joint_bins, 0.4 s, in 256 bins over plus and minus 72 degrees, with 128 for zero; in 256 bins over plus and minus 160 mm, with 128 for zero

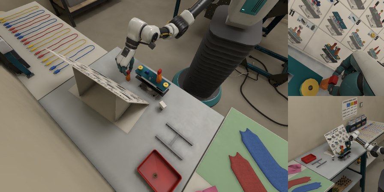R joints 55 27 66 18 -79 2, 652 -477 73, 0 0 -100, 97 -25 0, 7, tips 15 30 124, 16 61 126, 6 43 74, -10 40 66, -21 39 59. Torso joints 249. Base. Camera 1043 -207 630, -46 -20 -87, -43 90 2

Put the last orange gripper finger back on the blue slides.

129 128 129 128 126 128 0 129 137 125 129 120 124 128 128 126 128 129 126 128 128 126 128 128 128 128
